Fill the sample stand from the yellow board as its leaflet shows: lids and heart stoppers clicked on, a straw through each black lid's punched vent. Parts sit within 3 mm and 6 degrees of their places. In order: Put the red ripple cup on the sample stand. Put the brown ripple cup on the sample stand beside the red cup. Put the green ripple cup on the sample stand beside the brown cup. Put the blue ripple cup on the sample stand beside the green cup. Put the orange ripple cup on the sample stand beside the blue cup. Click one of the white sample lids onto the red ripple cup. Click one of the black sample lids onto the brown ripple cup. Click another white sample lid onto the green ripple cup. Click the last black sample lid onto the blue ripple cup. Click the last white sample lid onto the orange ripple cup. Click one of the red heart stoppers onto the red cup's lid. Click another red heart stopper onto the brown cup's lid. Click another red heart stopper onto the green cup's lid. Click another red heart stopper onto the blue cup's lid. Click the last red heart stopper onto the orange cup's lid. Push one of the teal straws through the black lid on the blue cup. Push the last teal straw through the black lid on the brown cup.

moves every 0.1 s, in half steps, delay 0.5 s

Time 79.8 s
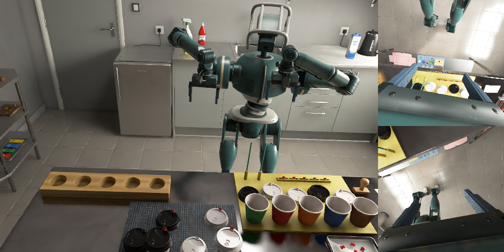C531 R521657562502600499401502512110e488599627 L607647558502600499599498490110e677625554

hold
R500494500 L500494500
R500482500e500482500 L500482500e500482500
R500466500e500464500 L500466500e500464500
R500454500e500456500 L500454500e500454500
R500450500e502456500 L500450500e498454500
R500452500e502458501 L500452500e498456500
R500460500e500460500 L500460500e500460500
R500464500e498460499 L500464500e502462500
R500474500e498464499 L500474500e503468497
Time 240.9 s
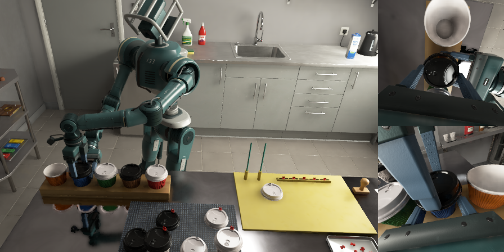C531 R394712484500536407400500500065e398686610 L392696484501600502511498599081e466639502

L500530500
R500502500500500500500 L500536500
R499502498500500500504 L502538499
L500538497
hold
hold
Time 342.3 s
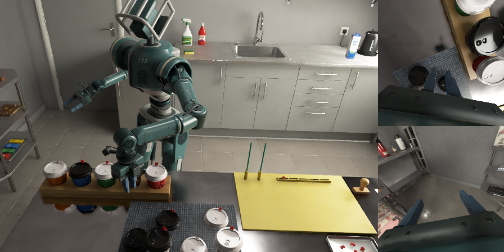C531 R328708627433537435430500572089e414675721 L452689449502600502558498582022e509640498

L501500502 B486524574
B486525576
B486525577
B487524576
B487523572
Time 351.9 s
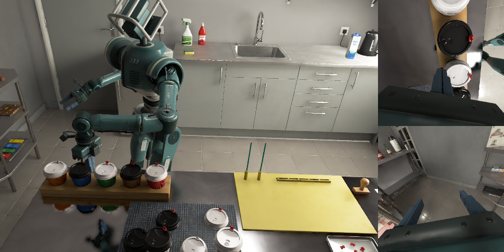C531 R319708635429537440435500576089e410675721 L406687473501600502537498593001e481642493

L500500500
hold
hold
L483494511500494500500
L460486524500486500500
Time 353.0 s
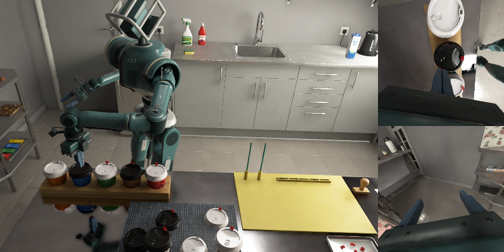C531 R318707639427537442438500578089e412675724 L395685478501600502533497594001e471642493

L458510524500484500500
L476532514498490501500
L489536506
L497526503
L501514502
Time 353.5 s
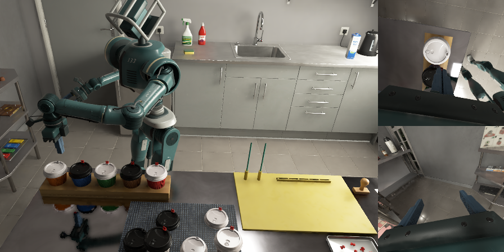C531 R318708639427537442438500578089e412675724 L373678490501600503505497600001e449641497

hold
hold
hold
hold
hold
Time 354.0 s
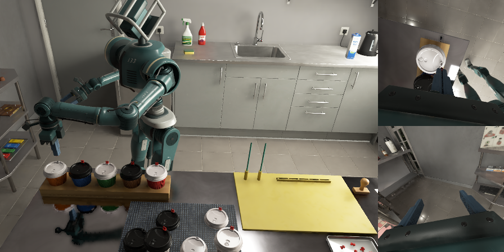C531 R318707639427537442438500578089e412675724 L368685493501600502499498600001e443643500

hold
L497516500
L496532501500498500500
L498534501
L500524500
L501514502
L501508502
L500508500
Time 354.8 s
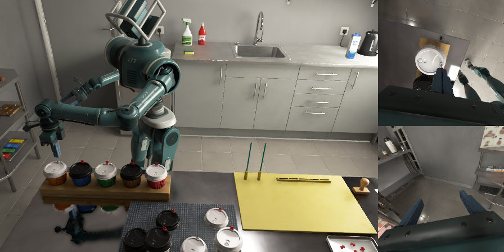C531 R318707639427537442438500578089e412675724 L368687493500600502499498600001e443644500

L500510500
L500510500
L500510500
L500512500
hold
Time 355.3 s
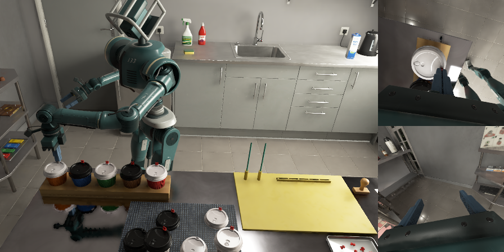C531 R318707639427537442438500578089e412675724 L368692493500600502498498600001e443646500

L500508500
L500502500
L500498500
L500492500
L500488500
L500490500
hold
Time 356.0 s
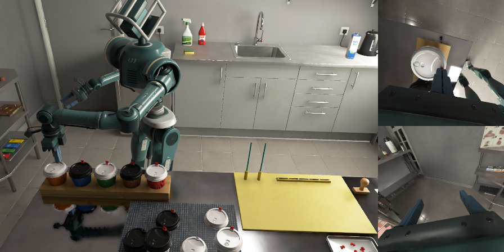C531 R318708639427537442438500578089e412675724 L368693493500600502498498600001e443647501

L500498500
hold
hold
hold
L499504498
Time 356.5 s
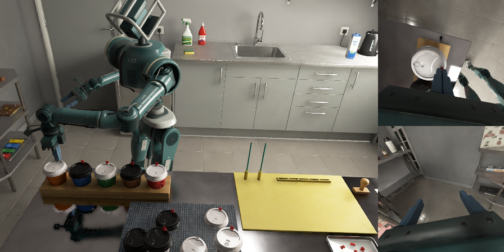C531 R318707639427537442438500578089e412675724 L368691493500600502498498600001e443646500

L499510498
L500512500
L500508500500502500515
L500504500
hold
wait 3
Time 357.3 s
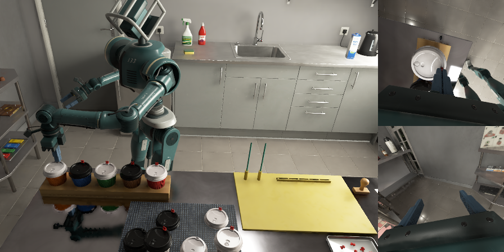C531 R318707639427537442438500578089e412675724 L368692493500600502498498600001e443646501

L500478500
L503452500500498500500
L510426497500496500500
L521412491500492500519
L539414482500486500500e529456482
L558430474502480499500e552448476
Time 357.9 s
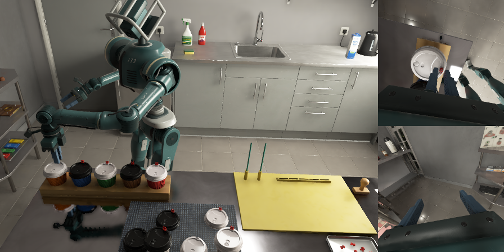C531 R318707639427537442438500578089e412675724 L368693493500600502499498600016e443647501

L578452466502474499500e574458474
L586472464500470500500e582478478
L581490466500470500500
L567498472502476499500
L548500480502484499500
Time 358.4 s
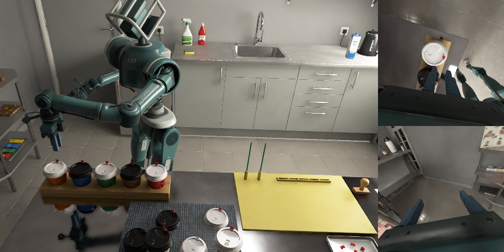C531 R318708639427537442438500578089e412675724 L373674491500600502493498600026e447638498

L528500487500490500500
L512500493
L503500497
hold
hold
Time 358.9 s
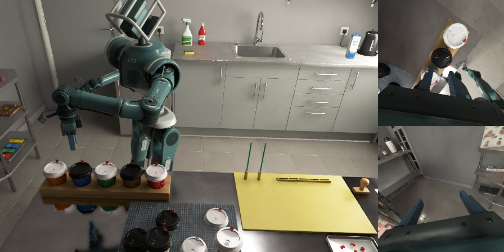C531 R318707639427537442437500578089e412675724 L394667482499600502468498595035e467632493

B500501503
B499502510
B498503521
L502500499500498500500 B497504532
B496506542
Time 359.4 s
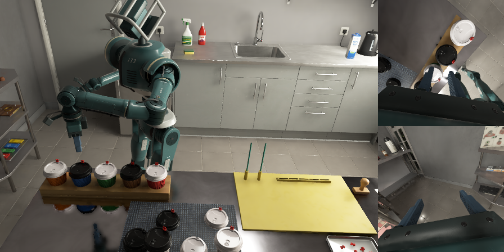C531 R318707639427537442437500578089e412675724 L398667480499600502464497593035e470632492

B495508550
B495509558
B494509565
B494510571
B493511575
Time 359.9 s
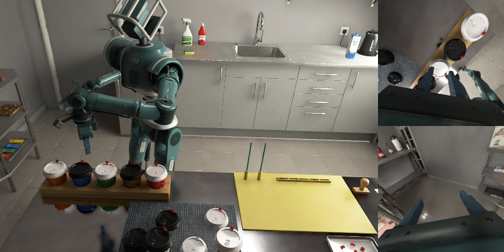C531 R319708628432537437432500573089e407675721 L411667476499600502456498590035e479632493

B493511577
B493511578
B493511577
B493510575
B493510571
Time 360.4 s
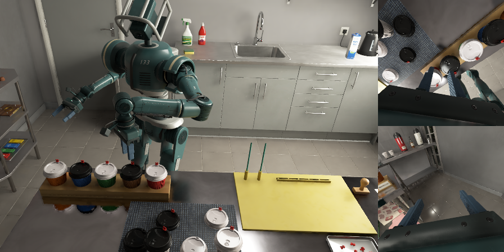C531 R327708595449537422416500555089e391675707 L453666469499600502436498576035e514632502

B494509565
B495509558
B495507550
B496506541
B497505532
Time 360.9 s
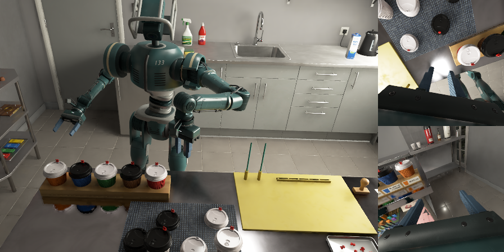C531 R348707559474537411404500528089e376675684 L505667475498600501416497554035e553632524

B499503521
B499501510
L498500500
hold
hold
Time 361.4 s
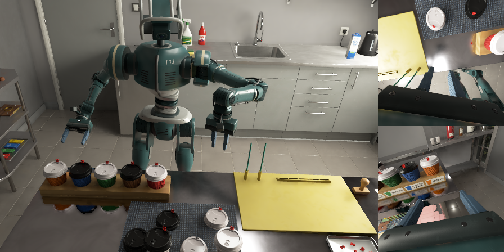C531 R367707539492537407400500509089e370675666 L537667488498600501407497537035e577632547

hold
L517494507500494500500
L538488516500486500500
L561482526500480500500
L574478530500474500500
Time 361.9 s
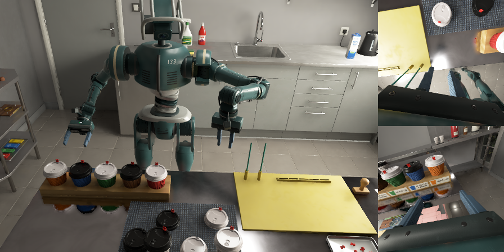C531 R369707537494537407400500506089e369675663 L541666490498600501406498535035e580632552

L579474535500472500500
L579476535502472500500
L568484529502476500500
L555496523500480500500
L536516516500488498500
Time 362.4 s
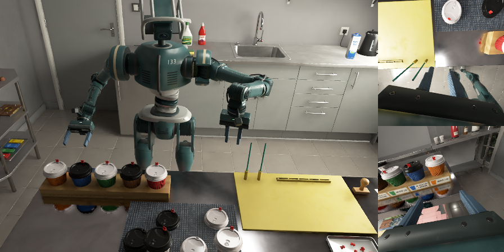C531 R370707537495537407400500506089e369675663 L551664494498600501403498523035e585632556

L521532509500494498500
L510532504
L504524501
L500514500
hold
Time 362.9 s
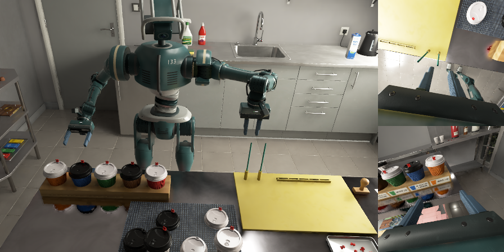C531 R370707537495537407400500506089e369675663 L570660503497600500400497501035e593630569

hold
hold
hold
hold
hold
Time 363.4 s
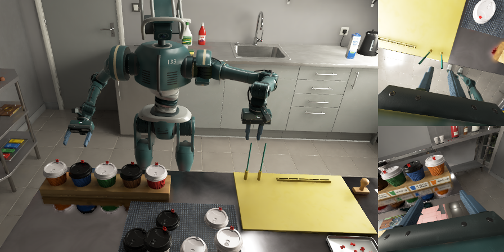C531 R370707537495537407400500506089e369675663 L571666503498600500400498499035e595632572

L498518498
L499540496
L499560496
L500572498
L500570498
L500562500
L500544500
L502526500
L500510500
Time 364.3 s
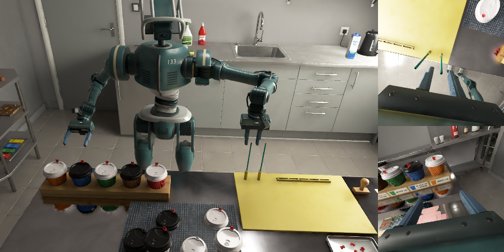C531 R370707537495537407400500506089e369675663 L571674503498600501400498499035e595634573

hold
L500500500
L500500500500498500465
hold
hold
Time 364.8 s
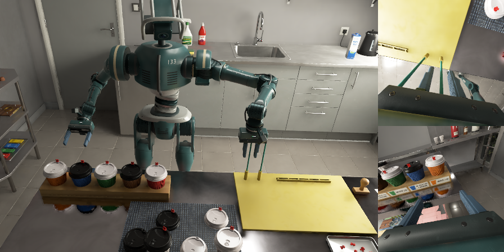C531 R370707537495537407400500506089e369675663 L571688503498600500400498499035e595637574

hold
hold
hold
hold
hold
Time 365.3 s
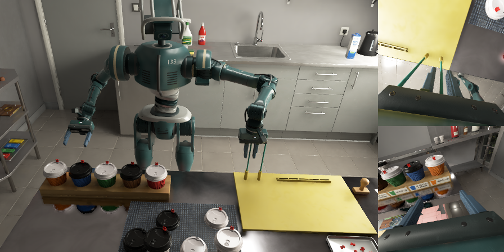C531 R370707537495537407400500506089e369675663 L571689503498600500400498498021e595637574

L502480500
L502454502
L502428502
L502412500500502500500
L503404505502504500500e498472489
L506404513502508500500
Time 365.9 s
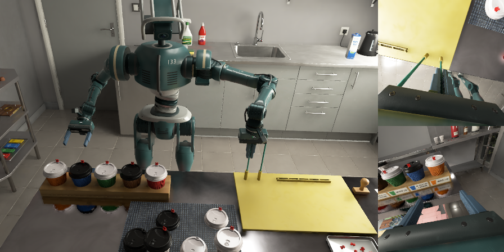C531 R370707537495537407400500506089e369675663 L571689503498600500400498498005e595637574

L512416524500514500500
L519434533500520500500
L525456545500528500500
L528474549502532500500
L527488547502528500500
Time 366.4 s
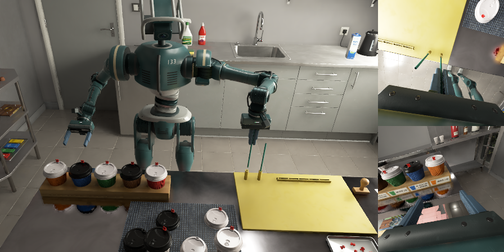C531 R370707536495537407400500506089e369675663 L572669503497600500400497500005e595632573

L522496538500522500500
L516500525500516500500
L508500515500510500500
L503500507
hold
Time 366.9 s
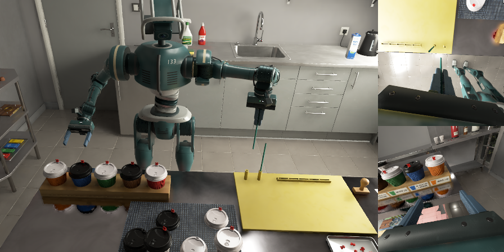C531 R370707537495537407400500506089e369675663 L577653513498600501402498521005e598628579

L500500500
hold
B500500499
B501498494
B502495485
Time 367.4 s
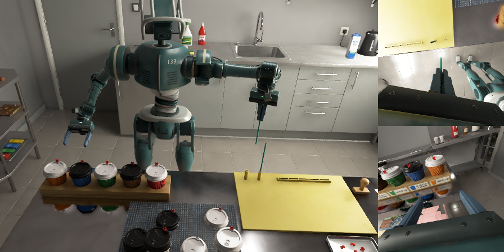C531 R370707537495537407400500506089e369675663 L581652519498600501406498534005e600628586

B504492474
B506489463
B507486454
B508483446
B509481438
B510479432
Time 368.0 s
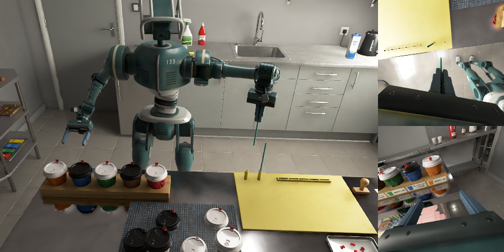C531 R366707539492537407400500509089e369675664 L576652515498600501407498537005e598628583

B511478427
B511477424
L500500500500502500500 B511476423
B511476423
B511477424
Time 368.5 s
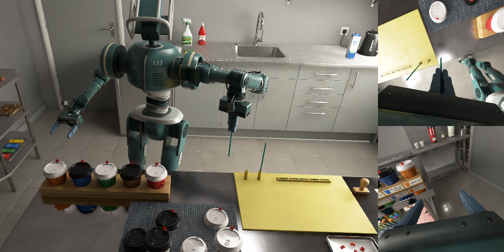C531 R341707559473537411404500529089e370675679 L543652493498600502416498555005e580628557

B510478427
B510479431
B509481438
B508483445
B507486453
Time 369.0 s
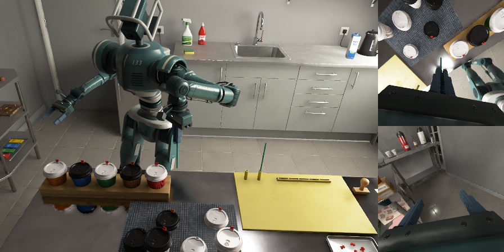C531 R314708594449537422417500555089e376675701 L488652473499600502437497577005e543628524

B506489463
B504492473
B503495484
hold
hold
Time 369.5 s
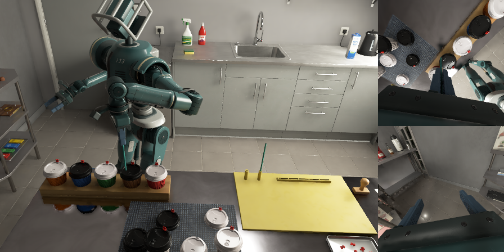C531 R301708629432537437432500573089e387675719 L440652469500600502457498590005e504628505

hold
hold
hold
L514498504500508500500
L532498508500518500500
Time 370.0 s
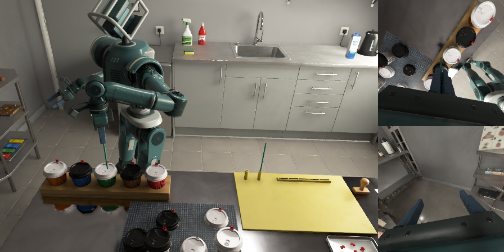C531 R298708639427537442438500578089e392675724 L426652470500600502463498593005e489628500

L550496514500526500500
L559494516500532500500
L558496515500532500500
L550502514502528499500
L536520510502522499500
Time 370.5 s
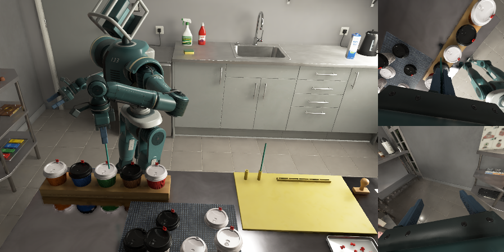C531 R298708639427537442438500578089e392675724 L428652471500600502468498595005e490628501

L523536507500514500500
L511538504500506500500
L504530502
L500516500
hold
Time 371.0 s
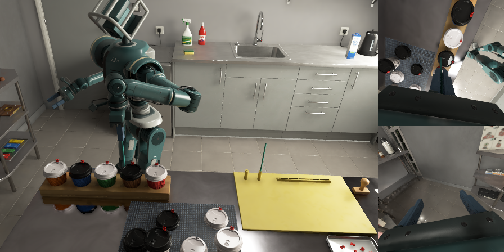C531 R298707639427537442438500578089e392675724 L442652475500600502494498600005e503628509

hold
hold
hold
hold
hold
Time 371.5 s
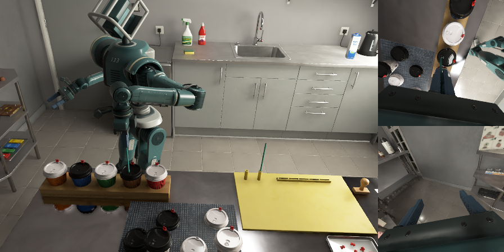C531 R298707639427537442438500578089e392675724 L444660476501600502499498600005e507627513

L501506494503500500500
L502512490507500499500
L502516490508500501500
L501516492508500501500
L501514494
L500512497504500499500
L500512497504500499500
L500512497504500499500
L500514497506500501500
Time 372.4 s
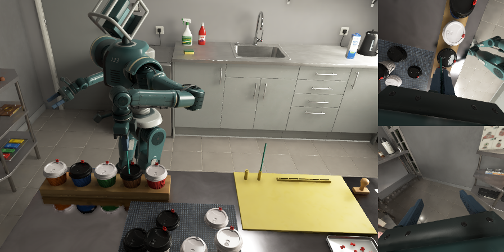C531 R298707639427537442438500578089e392675724 L445662474500600507499493600005e507627513

L499512496
L500512497504500499500
L500512497504500499500
L500508497503500500500
hold
